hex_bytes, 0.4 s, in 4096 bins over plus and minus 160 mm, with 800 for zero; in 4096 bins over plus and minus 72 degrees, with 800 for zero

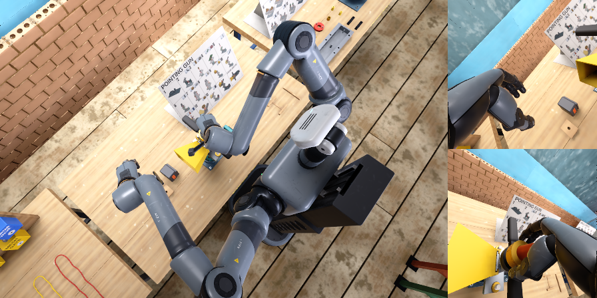R -69 977 361, 1 100 0, -35 0 94, 61, tips 17 7 124, 27 85 125, 6 85 125, -13 41 61. L -304 969 196, 1 100 1, 51 0 -86, 53, tips 16 -12 124, 27 -81 125, 6 -81 125, -13 -40 66. Base. Camera 1302, 0 96 29, 100 0 0

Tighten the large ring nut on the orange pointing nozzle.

7FF7EF8037F97FA2BB5998008008008008008008008008008017FF81F800800800800800800722800800800800800800800800800800800800800800800
